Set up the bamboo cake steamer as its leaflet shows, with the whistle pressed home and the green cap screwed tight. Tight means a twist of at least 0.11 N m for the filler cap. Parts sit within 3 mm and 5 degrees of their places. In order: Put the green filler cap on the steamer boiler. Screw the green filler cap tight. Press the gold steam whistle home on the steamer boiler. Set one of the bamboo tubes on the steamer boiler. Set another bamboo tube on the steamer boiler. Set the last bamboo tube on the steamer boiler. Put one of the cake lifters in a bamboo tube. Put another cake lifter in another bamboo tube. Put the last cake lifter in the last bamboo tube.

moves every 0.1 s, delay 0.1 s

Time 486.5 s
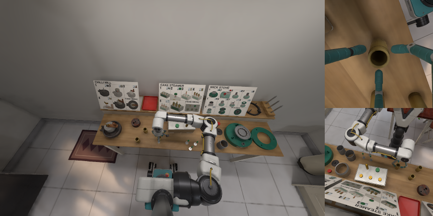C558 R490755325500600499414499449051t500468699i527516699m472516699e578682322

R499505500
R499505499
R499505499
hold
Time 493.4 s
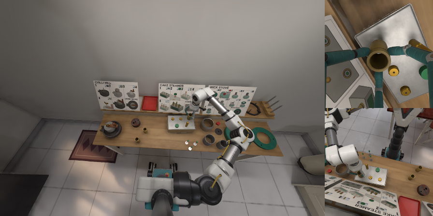C558 R563731370500600499414500449035t500476698i521511699m479512699e617667300

R498504499
R499504499
R499503499
R499503498
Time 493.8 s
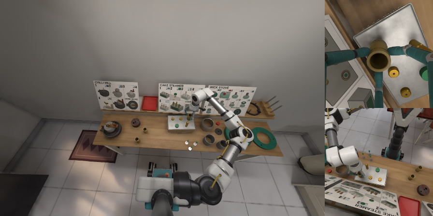C558 R562733370500600498414499449035t500476698i521511699m479512699e616668300

R499503499
R499503499
R499503500
R499502499
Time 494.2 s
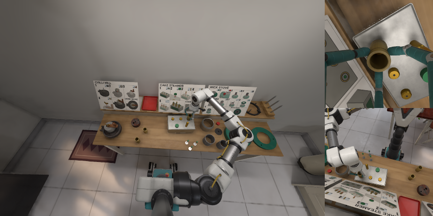C558 R562734370500600498414499449035t500476698i521511699m480512699e616668300

R499498499
hold
hold
hold
hold
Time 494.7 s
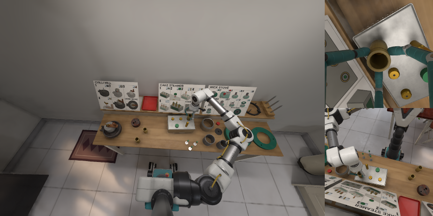C558 R563734370500600498414499449035t500476698i521511699m480512699e616668300

hold
Rt500506499i490495497m509494497
Rt500501500i498499500m502499500
Rt500499500i501500500m499501500
Rt500499500i501501500m499501500
Rt500498500i502501500m499501500
Rt500498500i502501500m498501500
Rt500494500i505503500m495503500
Ri505503500m494503500
